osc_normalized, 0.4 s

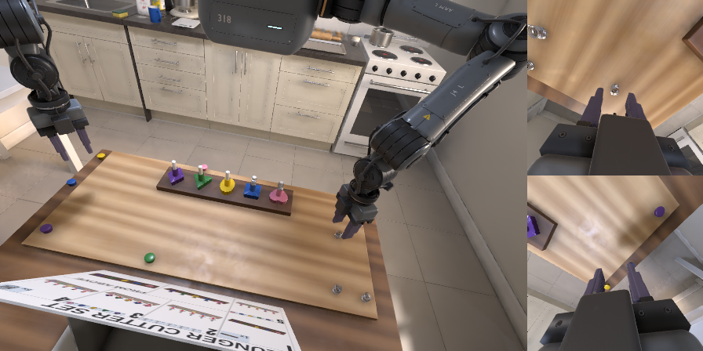R 398 -370 157, 0 0 -100, 77 -64 0, 42. L 391 343 62, 0 0 -100, -91 -42 0, 42. Base. Camera 828 133 604, -73 -4 -69, -16 98 11

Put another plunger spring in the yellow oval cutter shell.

[0.000, 0.000, 0.000, 0.000, 0.000, 0.000, 0.10, 0.004, 0.000, -0.035, 0.000, 0.000, 0.000, 0.10, 0.000, 0.000, 0.000]
